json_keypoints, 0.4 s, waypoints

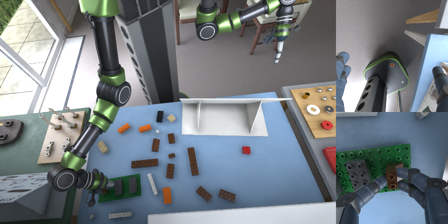R 327 -593 53, -1 -11 -99, -49 -87 10, 12, tips 0 -15 145, 12 14 146, -12 14 146. L 328 440 177, 0 0 -100, 82 -58 0, 126, tips 0 75 145, 12 -74 147, -12 -74 147. Base. Camera 634 -374 863, -46 24 -86, 60 79 -10
{"right": {"points": [328.1, -580.1, 172.2, 334.6, -579.4, 51.3, 319.0, -606.9, 54.5], "thumb": [0.0, -14.5, 144.6], "index": [11.5, 14.1, 146.4], "middle": [-11.5, 14.4, 146.0]}, "left": {"points": [328.1, 439.7, 297.3, 387.7, 397.5, 177.3, 268.4, 481.8, 177.4], "thumb": [0.0, 75.2, 145.4], "index": [11.5, -74.1, 146.5], "middle": [-11.5, -74.1, 146.5]}, "base": [0.0, 0.0, 0.000]}

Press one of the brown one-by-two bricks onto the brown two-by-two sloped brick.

{"right": {"points": [321.7, -539.4, 210.1, 344.1, -546.8, 89.5, 328.6, -596.3, 101.4], "thumb": [0.0, -29.0, 144.6], "index": [11.5, 28.7, 146.3], "middle": [-11.5, 28.4, 145.8]}, "left": {"points": [327.5, 440.7, 297.0, 387.3, 398.3, 177.1, 267.9, 482.6, 176.9]}}
